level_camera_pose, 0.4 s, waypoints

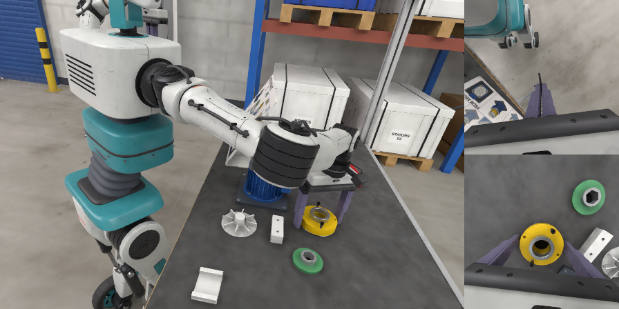R 284 512 590, 0 100 0, -98 0 -21, 114. L -296 196 1135, 0 100 0, -80 0 59, 4. Base. Camera 526, 4 48 88, 100 -8 0
R571628398500600500402500479114 L426549534500600500420500559004 B500500500

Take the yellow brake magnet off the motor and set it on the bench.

R571627397500600500402500479118 L426549534500600500420500559000
